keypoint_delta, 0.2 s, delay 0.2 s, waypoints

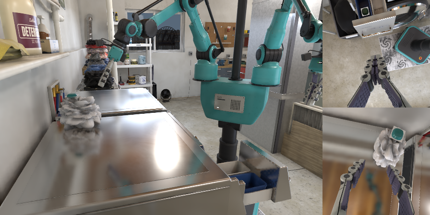R -263 158 949, -46 88 -11, -22 0 97, 58. L 547 203 763, -25 97 -7, -26 0 97, 0. Camera 1385, 0 28 96, 100 0 0

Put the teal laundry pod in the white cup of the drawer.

R433501513485498512503498515 L499500499503501501503501501
